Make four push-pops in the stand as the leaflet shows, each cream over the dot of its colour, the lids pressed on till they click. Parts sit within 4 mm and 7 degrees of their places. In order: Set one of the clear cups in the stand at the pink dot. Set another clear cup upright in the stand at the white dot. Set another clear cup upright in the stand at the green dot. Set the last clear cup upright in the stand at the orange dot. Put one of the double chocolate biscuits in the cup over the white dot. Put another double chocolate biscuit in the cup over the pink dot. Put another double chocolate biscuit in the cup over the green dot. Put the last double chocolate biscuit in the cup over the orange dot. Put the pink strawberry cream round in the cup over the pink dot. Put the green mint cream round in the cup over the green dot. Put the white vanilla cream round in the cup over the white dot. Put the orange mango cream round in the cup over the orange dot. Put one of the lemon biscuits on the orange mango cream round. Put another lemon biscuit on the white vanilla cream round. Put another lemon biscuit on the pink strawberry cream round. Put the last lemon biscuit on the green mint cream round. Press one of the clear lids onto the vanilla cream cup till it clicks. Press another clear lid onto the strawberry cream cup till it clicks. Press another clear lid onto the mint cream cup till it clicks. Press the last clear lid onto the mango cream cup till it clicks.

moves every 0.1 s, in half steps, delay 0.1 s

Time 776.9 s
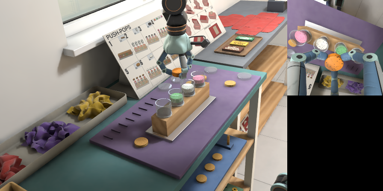C530 R516623485500600501427501432039t500472633i521512632m473513632e579504473

R447524433
R457528447
R468528459
R483516477m510495496
hold
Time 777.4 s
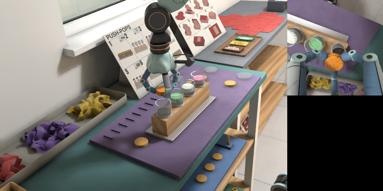C530 R503630470500600501427501432039t500472633i521512632m473513632e569511469

hold
hold
R500502500i492495496
hold
hold
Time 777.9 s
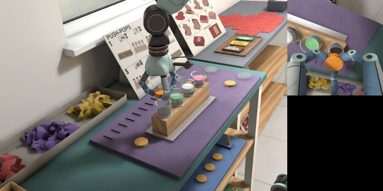C530 R503630470500600501427500432039t500472633i521512632m473513632e569511469

hold
hold
R501508496
R503518491
R503524492
R501522498
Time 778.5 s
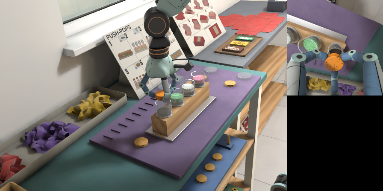C530 R504633469500600501427500432039t500472633i521511632m474513632e568512468

R499514502
hold
Rm510494496
hold
Rt500504498i494497497m507495497
Rt500502499i498499499m503499499
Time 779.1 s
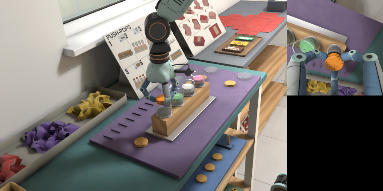C530 R504635469500600501427500432039t500471633i521511632m474513633e567513469

Rt500499500i501501500m499501500
Rt500497500i503502500m498502501
Rt500495502i504502500m496502504
Rt500493504i510506505m494505508
Rt500496504i507505505m497504504
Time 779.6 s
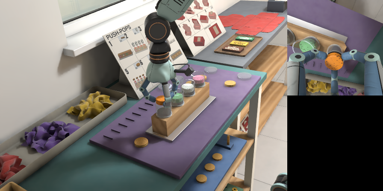C530 R504635469500600501427500432047t500467634i525514633m470515635e567513469

Rm500502500
R499496497500502500500
R486474491500512500500
R471450481500522500500
R454446469500530500500
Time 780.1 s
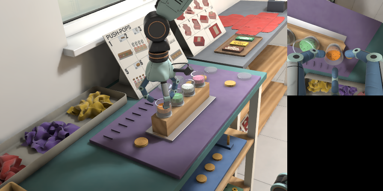C530 R501631467500600501422500437056t500464637i531518638m469518637e568512467

R440460458500534500500
R437496455500534500500
R442534461500534500500
R455566472500532500500
R471582481499532502500
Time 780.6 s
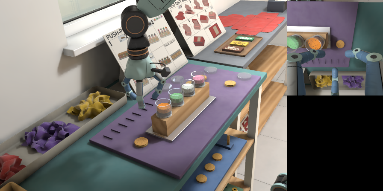C530 R486630457501600501407501464056t500464637i531518638m469518637e557522462

R485586488499532502500
R493584491499530502500
R497572497499526502500
R500558500499522502500
R500534500500514500500
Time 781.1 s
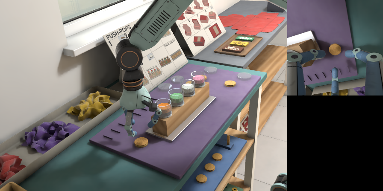C530 R483652455500600501400501492056t500464637i531518638m469518637e549534461

R500510500500504500500
hold
hold
hold
hold
